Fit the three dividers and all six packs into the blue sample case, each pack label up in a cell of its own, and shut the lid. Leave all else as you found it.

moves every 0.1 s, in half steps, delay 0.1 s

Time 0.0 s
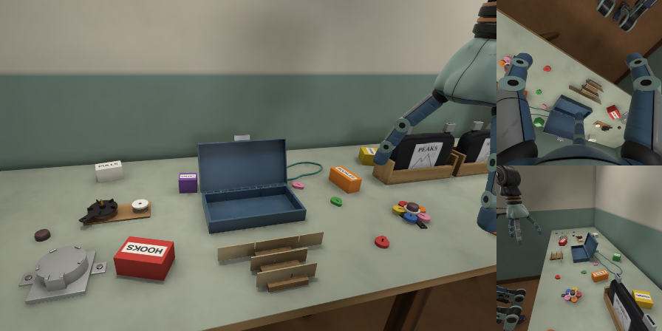C527 R564540323500600500405500468142t500418647i571541647m429541647e556459238

hold
B503499500
B510495500
B520489500
B531484500
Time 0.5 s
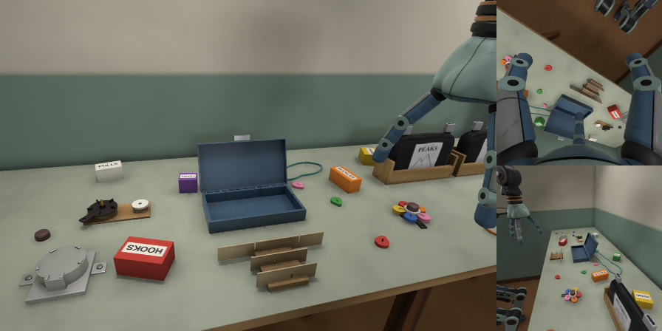C527 R565540327500600500405500468142t500418647i571541647m429541647e557459243

B540480500
B548476500
B552473501
B557471501
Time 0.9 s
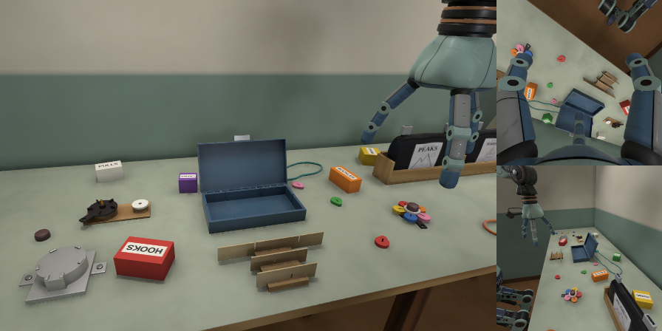C527 R568540349500600500405500468142t500418647i571541647m429541647e560459265

B558470500
B558470500
B556472500
B551474500
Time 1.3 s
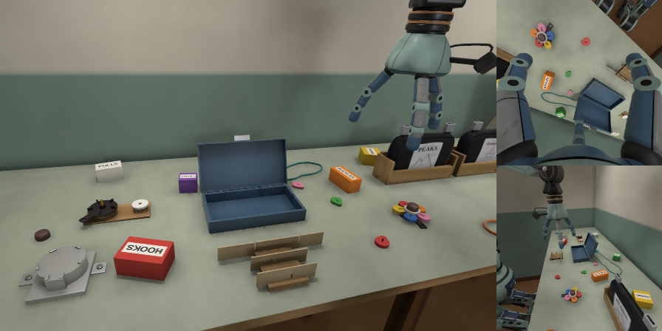C527 R572540378500600500405500468142t500418647i571541647m429541647e564459293

B546476500
B539480500
B531484500
B521490501
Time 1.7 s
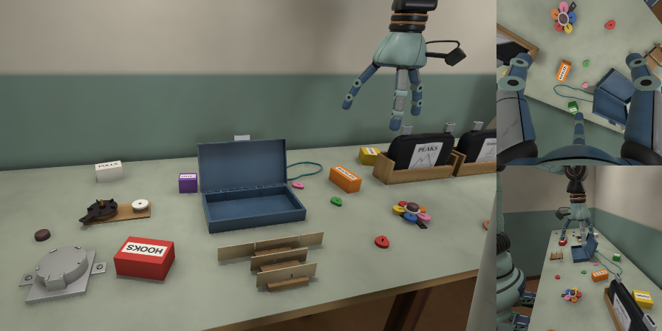C527 R575541396500600499405500468142t500418647i571541647m429541647e566459309

B511495501
hold
hold
hold
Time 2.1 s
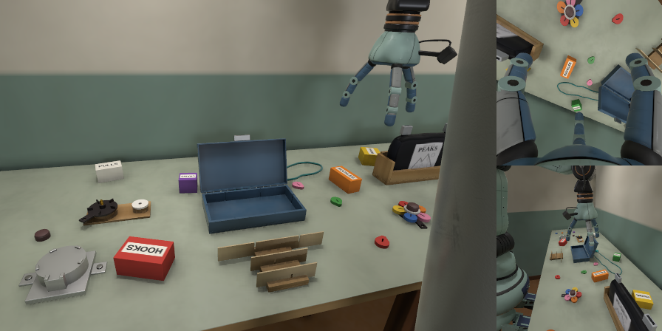C527 R575540400500600500405500468142t500418647i571541647m429541647e567459316

hold
hold
hold
hold
hold
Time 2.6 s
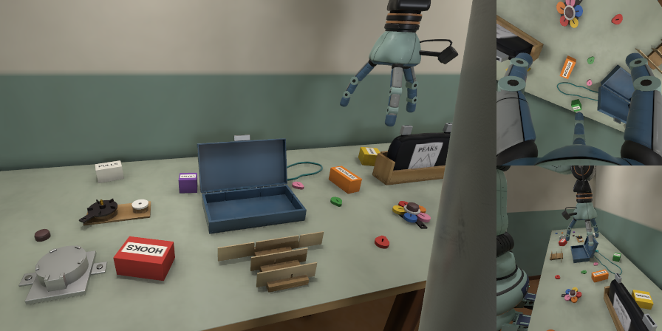C527 R575540400500600500405500468142t500418647i571541647m429541647e567459315

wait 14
R492504492500494500500t500509500i492495500m508495500
R482506483500488500500t500512500i490494500m510494500
R468512473500480500500t500511500i490495500m510495500
R458516464500472500500t500508499i491495499m509495499
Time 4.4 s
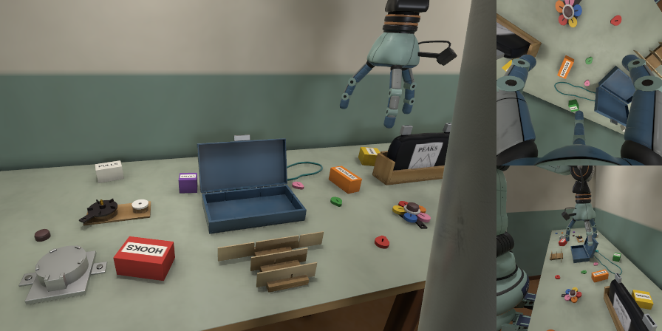C527 R573541398500600500407500463132t500426647i564537647m436537647e567459314

R451518458500468500500t500506500i491495500m509495500
R448520455500466500500t500505500i491494500m509494500
R448520455500466500500t500506500i490494500m510494500
R448518455499466502500t500507500i490494500m510494500
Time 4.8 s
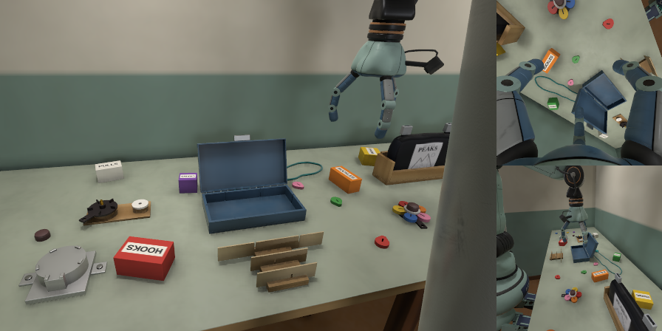C527 R563545390501600500418500443110t500435647i554531647m446531647e566457307

R450518456499466502500t500508500i490495500m510495500
R452518456498466499500t500508500i490494500m510494500
R450520456500466500500t500508500i490494500m510494500
R448522453499464502500t500508500i490494500m510494500
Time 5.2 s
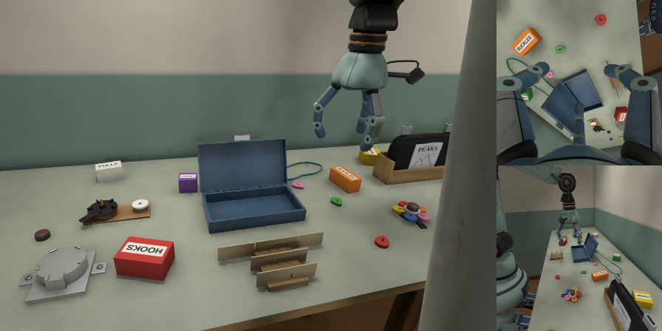C527 R550550378501600500438501422084t500445647i541523647m459523647e567455299

R450520454499466502500t500509500i489494500m511494500
R450520454498466501500t500511500i489494500m511494500
R448522453498466501500t500512500i489494500m511494500
R448524455499466502500t500512500i489494500m511494500
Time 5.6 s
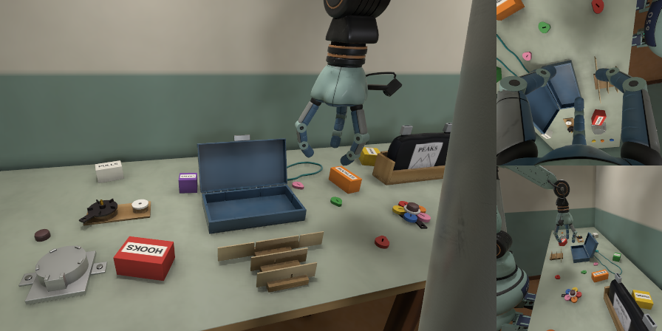C527 R541554370501600500457500410061t500454647i530517647m470517647e569455296

R451530458499466502500t500512500i495497500m505497500
R454536461500466500500t500513500i495497500m505497500
R457544466500466500500t500513500
R461550469499466502500t500503499i493496498m507496498
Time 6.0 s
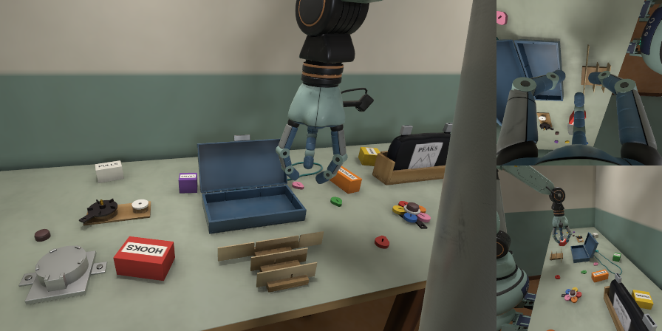C527 R530560360501600500482500402038t500469647i521512647m478512647e571455296

R466554472499466502500t500511495i482490491m518490491
R471558476499466502500t500502500i500500499m500500499
R475558479499468502500i504502502m496502502
R478554482499470502500
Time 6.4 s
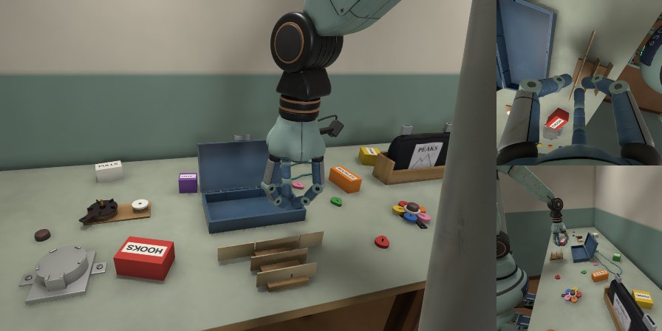C527 R522574353501600500512500401015t500480645i512507643m488507643e566456304

R483538485500478500500
R488526491500486500500
R495512495
R499504498499498502500
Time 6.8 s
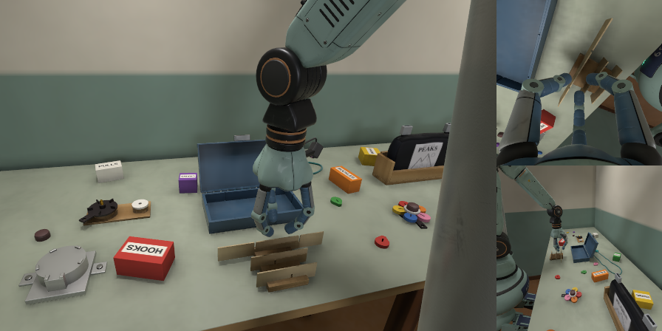C527 R518581351501600500526500403027t500478647i518510647m482511647e562457308

hold
hold
R500504500t500504500i497498500m503498500
R500510500t500506498i492496497m508495497
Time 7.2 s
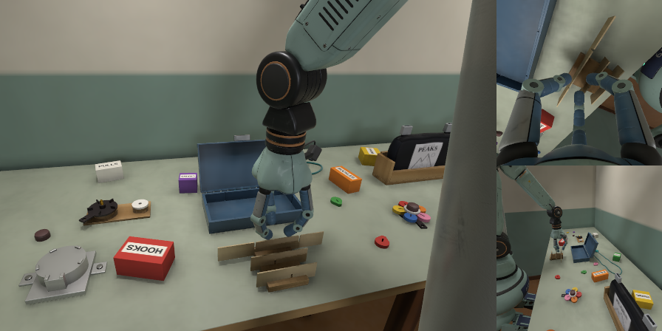C527 R518582351500600500526500404027t500478647i518511647m482511647e562458308

R500516500t500504500i497499500m503499500
R500520500t500507498i491495496m509495496
R498524499t500498501i501501501m499501501
R498526499t500499501i502501501m498501501
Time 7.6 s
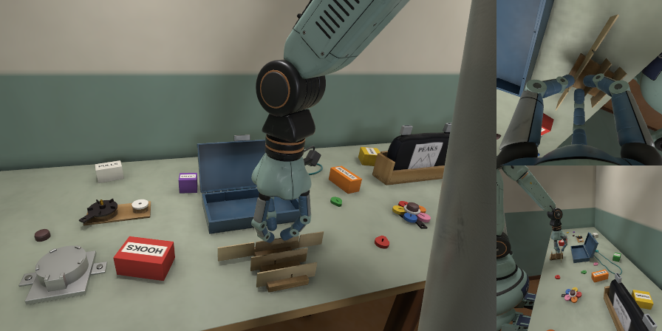C527 R518585350500600500526500404016t500483646i513508646m487508646e560458310

R501524498t500497501
R501522498
R500518500
R500512500
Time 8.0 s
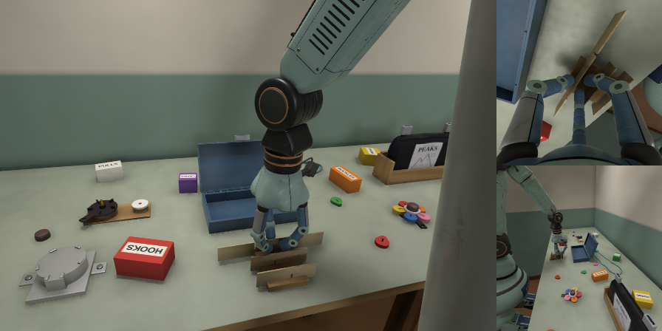C527 R518590350500600500526500404019t500482647i515509647m485509647e557460313

hold
hold
hold
Rt500505500i496497500m504497500
R499500502
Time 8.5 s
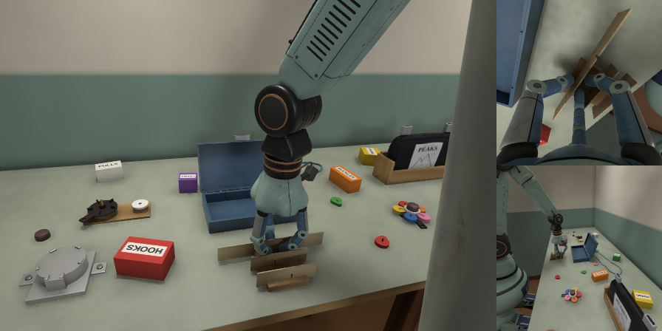C527 R518592350500600500526500404019t500482646i515509647m485509647e557460314

Rt500505500i496497500m505497500
Rt500505500i495497500m505497500
Rt500505500i495497500m505498500
Rt500505500i495497500m505497500
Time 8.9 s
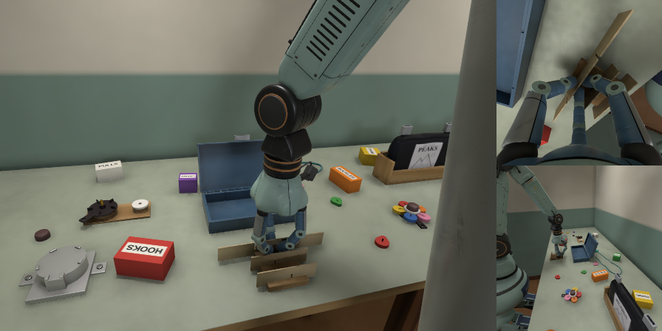C527 R518592350500600500526500404007t500488647i510506647m490505647e556460314

Rt500499500i495497500m505497500
Rt500506497i492495495m508495495
Rt500518489i479487483m521487483
Rt500529481i468482469m532482469
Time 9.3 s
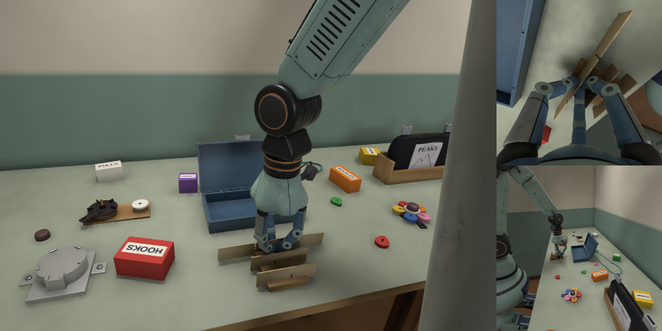C527 R518592350500600500526500404002t500489647i507504648m493504648e556460314

Rt500530478i466481465m533481465
Ri467481467
Rt500529479m533481467
hold
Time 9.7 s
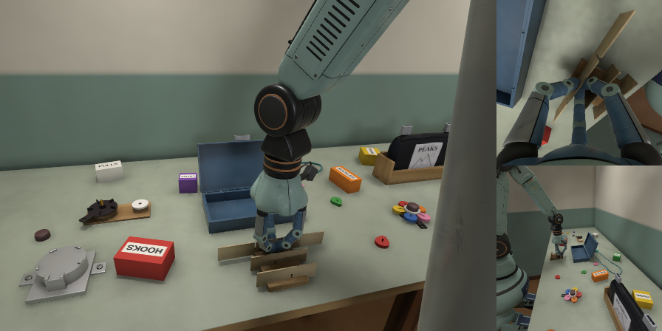C527 R518592351500600500526500404000t500492646i505503645m495503645e556460314

Rm532481467
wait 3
R500496500
R500492500
R501486498
R501482498
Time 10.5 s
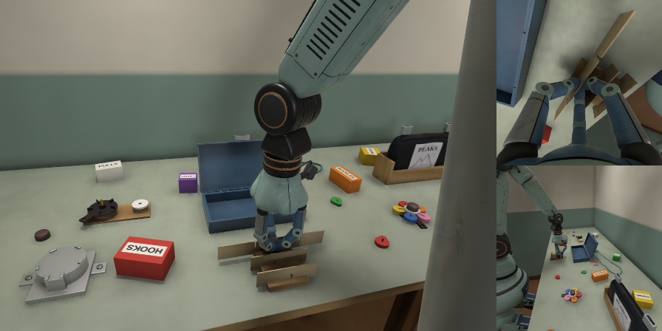C527 R518591351500600500526500404000t500492646i505503645m495503645e557460314

R501476498
R500472500
R500472500
R498472501
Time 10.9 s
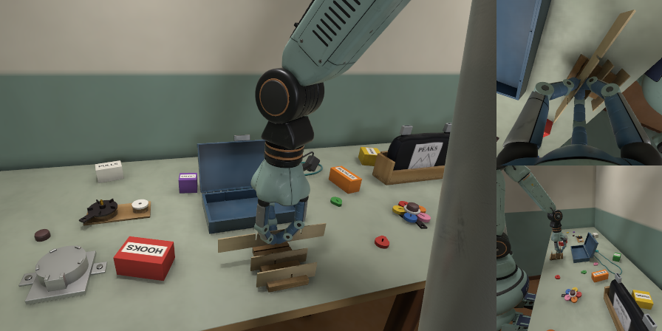C527 R518585350500600500526500404000t500492646i505503645m495503645e561458309

R500478500
R500482500
R500490500
hold
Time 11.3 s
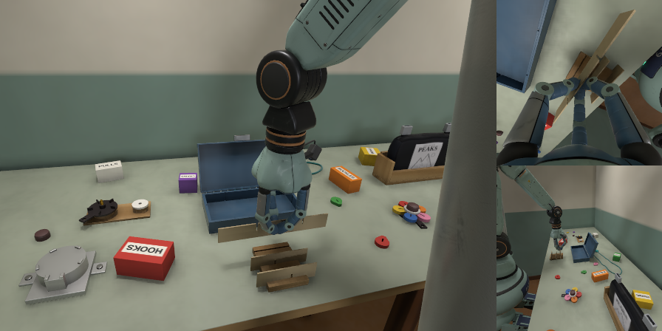C527 R518581350500600500526500404000t500492646i505503645m495503645e563457307

hold
R499500502501506498500
R498500506501514498500
R497500510500522500500
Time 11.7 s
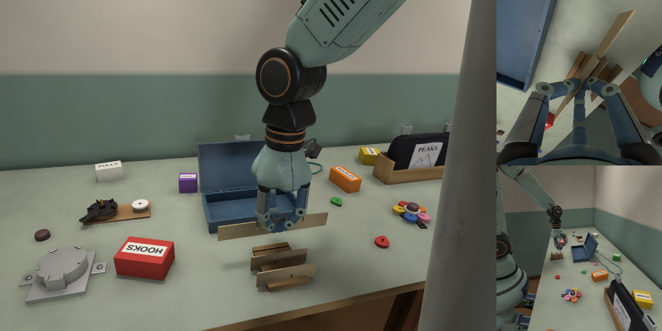C527 R518581350501600500525500403000t500492646i505503645m495503645e563457307

R497500512500530500500
R496500514500534500500
R496500514500536500500
R496498514500536500500
